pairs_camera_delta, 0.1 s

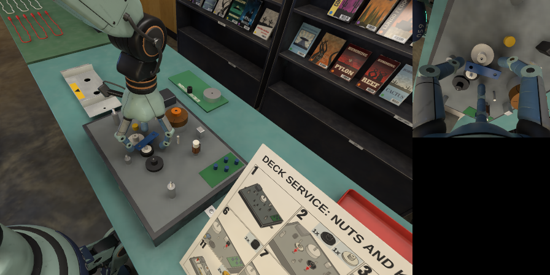R -150 3 546, -13 71 69, 70 -43 58, 69, tips 0 -43 147, 37 21 147, -37 22 147. Base. Camera 1295, 6 -66 -75

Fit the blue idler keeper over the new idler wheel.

position x=+0 y=+1 z=+1 rotation rx=+0.1 ry=+0.0 rz=+0.0 grip=+1 thumb thumb_x=+0 thumb_y=+0 thumb_z=+0 index index_x=+0 index_y=+0 index_z=+0 middle middle_x=+0 middle_y=+0 middle_z=+0 | base forward=+0 left=+0 turn_left=+0.0
